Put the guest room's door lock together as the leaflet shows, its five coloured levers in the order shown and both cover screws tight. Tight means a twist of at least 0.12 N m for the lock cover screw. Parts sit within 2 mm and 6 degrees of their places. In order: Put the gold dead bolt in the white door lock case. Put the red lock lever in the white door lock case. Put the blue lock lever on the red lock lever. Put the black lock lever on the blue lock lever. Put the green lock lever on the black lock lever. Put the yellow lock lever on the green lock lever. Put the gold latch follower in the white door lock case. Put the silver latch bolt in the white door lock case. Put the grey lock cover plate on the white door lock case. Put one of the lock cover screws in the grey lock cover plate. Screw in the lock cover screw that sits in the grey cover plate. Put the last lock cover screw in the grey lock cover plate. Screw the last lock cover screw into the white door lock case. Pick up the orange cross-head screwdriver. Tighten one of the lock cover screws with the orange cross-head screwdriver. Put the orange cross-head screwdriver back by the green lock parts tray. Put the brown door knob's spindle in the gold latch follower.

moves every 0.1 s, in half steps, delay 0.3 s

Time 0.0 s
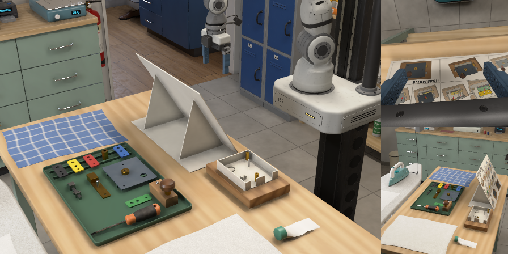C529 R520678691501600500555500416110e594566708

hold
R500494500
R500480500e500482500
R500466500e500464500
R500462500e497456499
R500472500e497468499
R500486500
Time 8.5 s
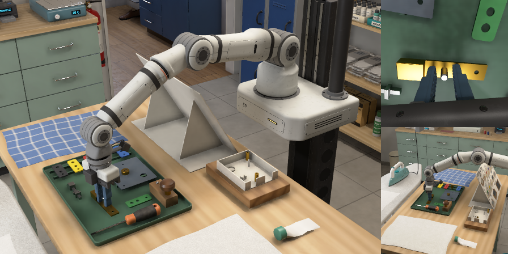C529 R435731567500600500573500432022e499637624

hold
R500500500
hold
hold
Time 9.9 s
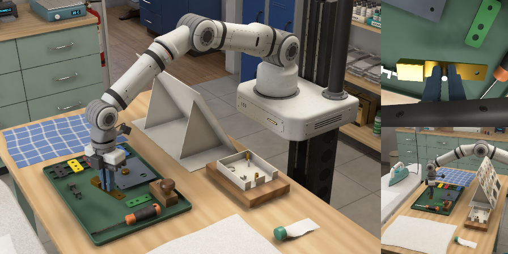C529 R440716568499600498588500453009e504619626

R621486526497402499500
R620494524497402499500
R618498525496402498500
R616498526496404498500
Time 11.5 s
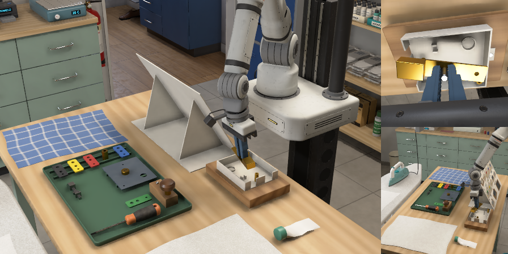C529 R539708592514599507445502583009e552574638

R502500499
hold
hold
R502500499499500498500
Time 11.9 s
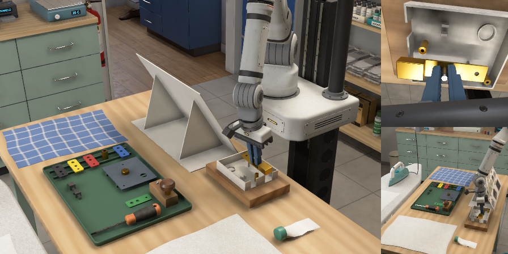C529 R546714593514599510432502573009e554576633

R506500499498496497500
R511502499500494496500
R512504498500494496500
R508506498
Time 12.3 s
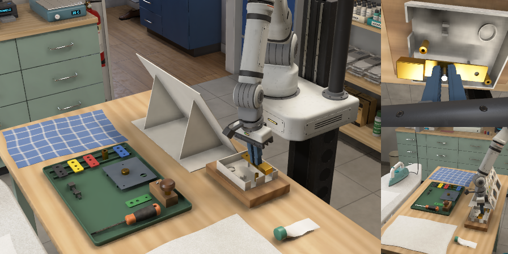C529 R547714593514599509432503574009e554576633

R502504499
R498502501500502500500
R497500499500504500500
R499500498500504500500
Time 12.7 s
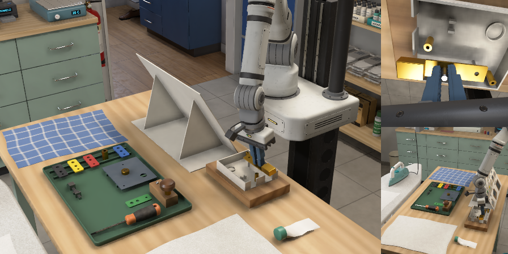C529 R549715593517598510430505571009e554577632

R500500500499504503500
R500502500494502510500
R500504500488500516500
R501506502488500519500
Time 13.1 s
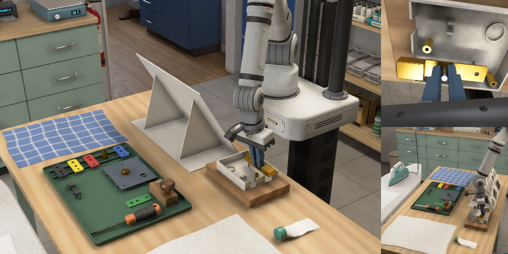C529 R548715593517598510431505572009e554577631

R503508501488500519500
R503510501494498513500
R503510501
R500510500
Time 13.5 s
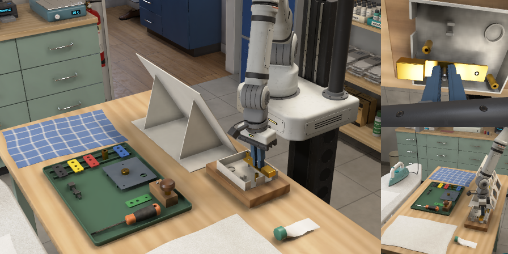C529 R548717593508600504431503573009e556576633

R500510500
R500510500
R500510500
R500510500
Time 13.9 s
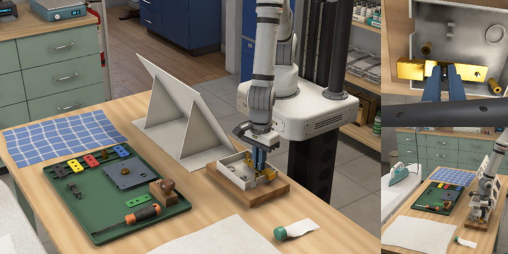C529 R549719593502600501431500572009e558576632

R500510500
R500506500
hold
R502500499497500499500
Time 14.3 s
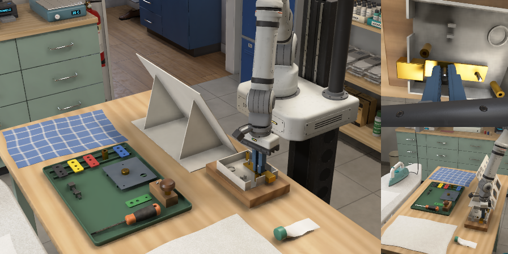C529 R549721593502600501431501572009e557578630

hold
hold
R500498500500500500500
hold
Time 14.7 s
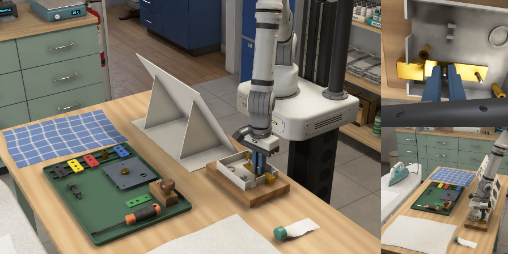C529 R549722593502600501431500572009e557579629

hold
hold
R500500500500500500514
R500500500500500500506
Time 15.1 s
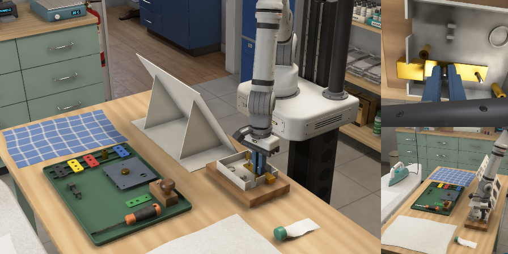C529 R549722593501600501431500572009e557579629

hold
hold
R500494500
R500474500499500498500
R495450498499502498500
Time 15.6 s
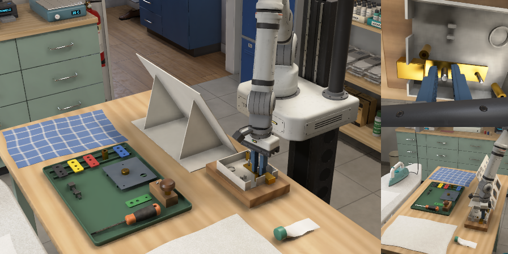C529 R549722593501600501431500572023e557579629

R474422494500510500500
R445410488500518500500
R405426478500526500500
R376456472500534500527
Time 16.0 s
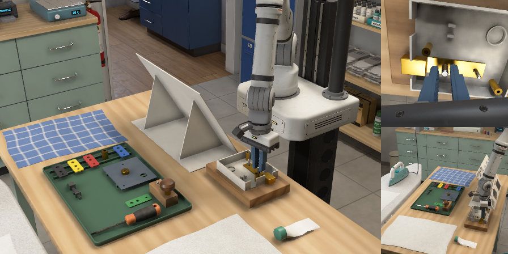C529 R548717593502600500431501572015e558576633

R358480465500540500500
R357492466501542502500
R358496468501546502500
R357500471501550502500
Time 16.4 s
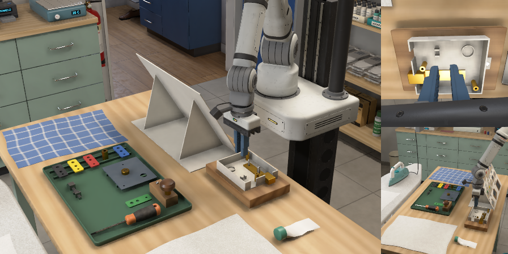C529 R531703589502600500445501583017e553571642

R355502479500552500500
R354502493500554500500
R355500511499556503500
R357500528499556503500
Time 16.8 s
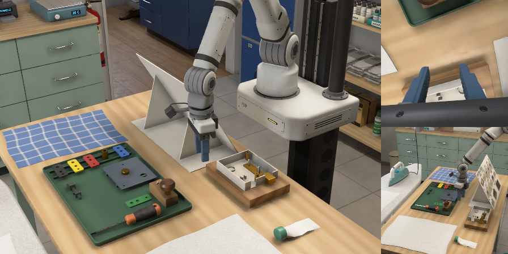C529 R503702582502600500474501596042e539578638

R363502546501556502500
R369502561501556502500
R377502575501554502500
R384500587501552502500
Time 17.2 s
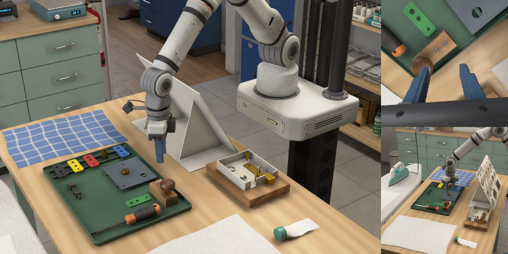C529 R473702583501600499512501599042e524587637

R388500594500550500500
R390506597500548500500
R391518596501546502500
R397536591501542502500
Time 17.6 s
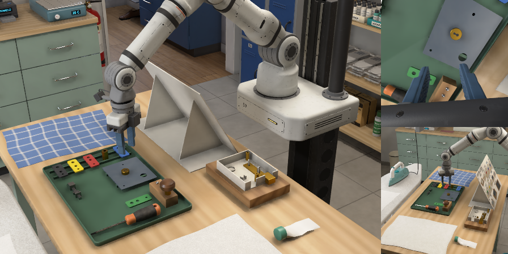C529 R448702597501600499548500588042e511594643

R409562579501538502500
R428582564501530502500
R457582538501522502500
R483562514500514500500
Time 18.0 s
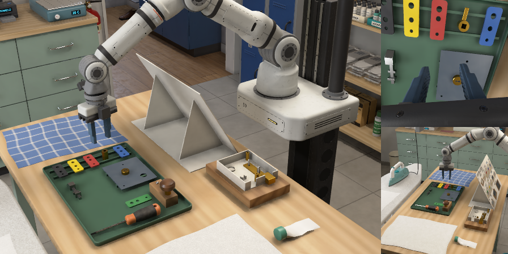C529 R425705615501600499574500567042e498602652

R497532502
hold
hold
hold
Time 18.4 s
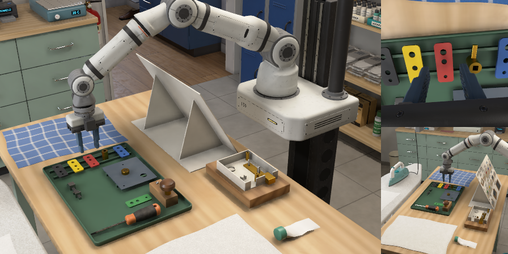C529 R415721624501600500584500554042e489615655

R502500499
hold
R502504499
R505516493
R507530489501498502500
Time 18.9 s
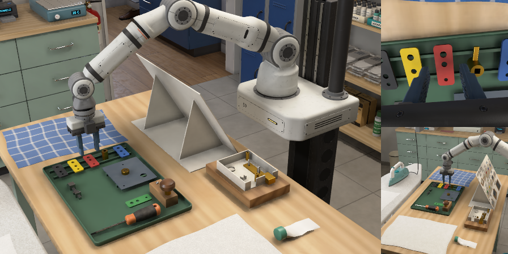C529 R415722624501600500585500553042e489615655

R506538490
R504536495
R502520499
R500506500
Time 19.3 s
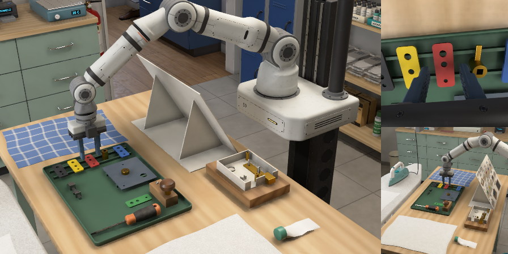C529 R416726623500600500584500554042e488617653

hold
R500500500500500500478
hold
hold
hold
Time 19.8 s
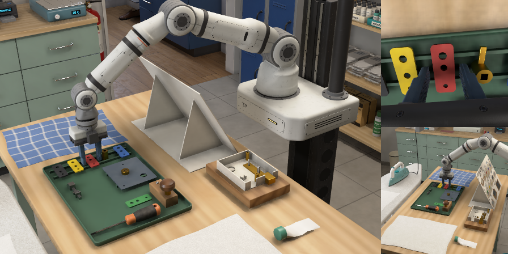C529 R416730622500600500584500554042e488619653

hold
hold
hold
hold
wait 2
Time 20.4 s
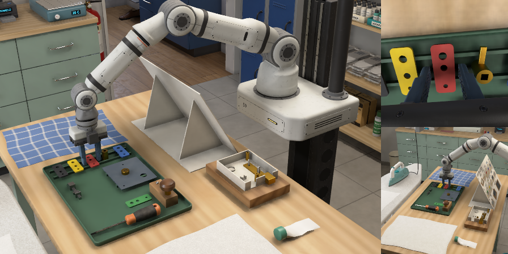C529 R416730622500600500584500554034e488620653

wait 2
R505476497500506500500
R515450489500516500500
R544430464498534501500
R574432440497552499500
R598448417499566498500
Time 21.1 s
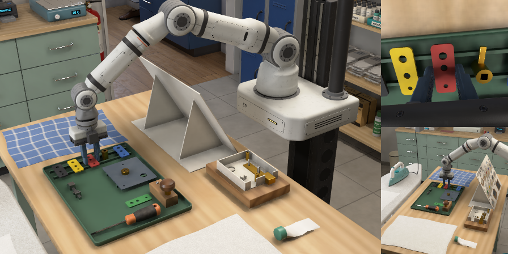C529 R416729622500600500585500553029e488619653

R606468412501576497500
R611484407499584498500
R612490409499590498500
R613492415499594498500
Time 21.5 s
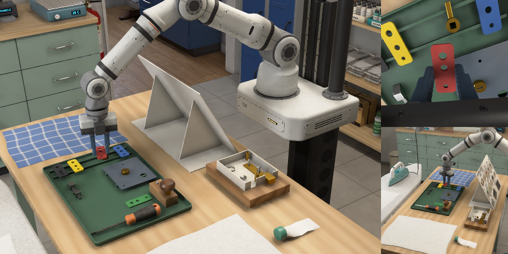C529 R429716612499600499597501522029e498605648

R612494422499596498500
R615494435497598499500
R620492448496598498500
R625492466498598497500
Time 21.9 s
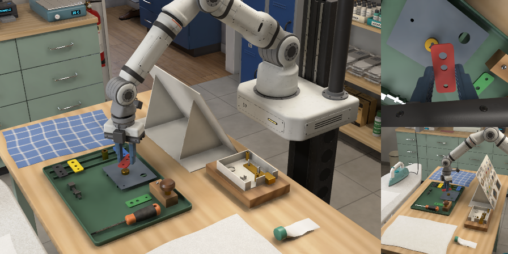C529 R452714594499600500592501462029e510598639

R629494480498598497500
R632494494499598498500
R634494509499596498500
R636492524499596498500
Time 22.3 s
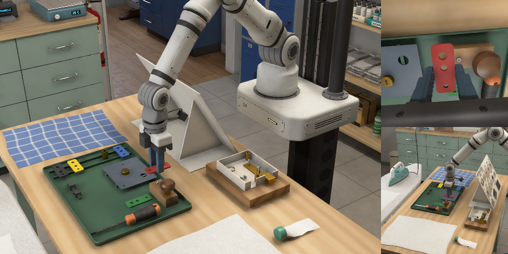C529 R476713583499600500547500412029e523591634

R637494535498594497500
R638494541500590496500
R638498544501584497500
R637502542501574497500
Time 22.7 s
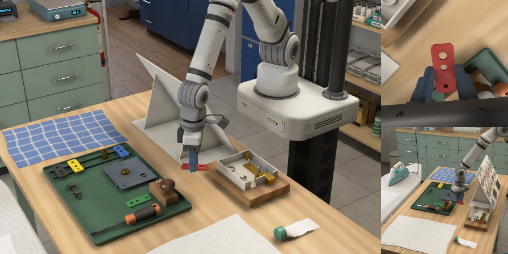C529 R503712585499600500482500402029e537581634

R628510540499564498500
R598520531499546498500
R562528520499528498500
R527522508501514497500
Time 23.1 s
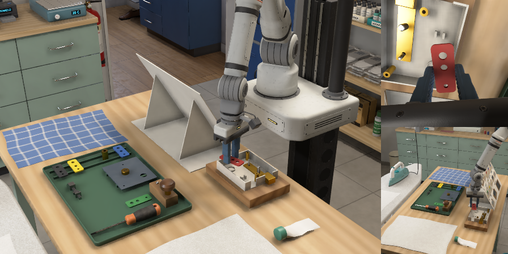C529 R531711593500600500430500428029e551574639

hold
hold
R500498500
hold
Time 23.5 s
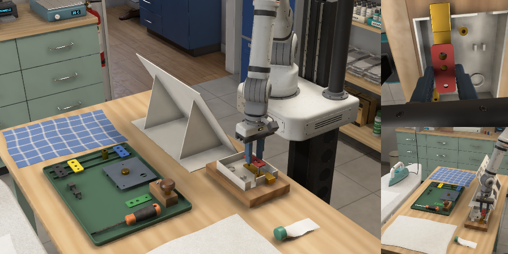C529 R545716598500600500415500447029e557573637

R500500500
R498504501
R497508502
R498510501
R500510500
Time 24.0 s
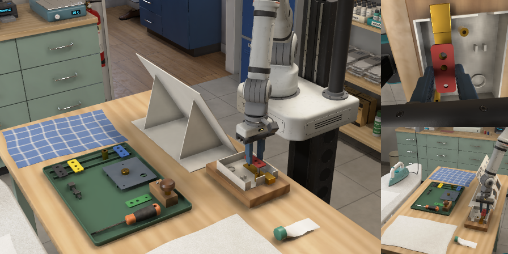C529 R546716598500600500415500447029e557573637

R500510500
R500510500
R500510500
R500510500
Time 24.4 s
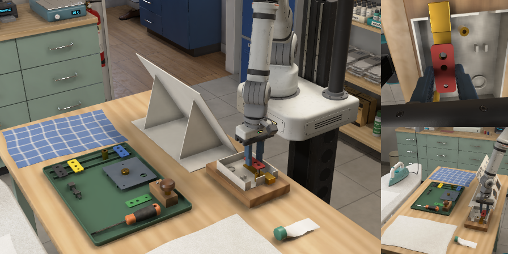C529 R545718598500600500415500447029e557574635

R500510500
R500510500
R500510500
R500510500
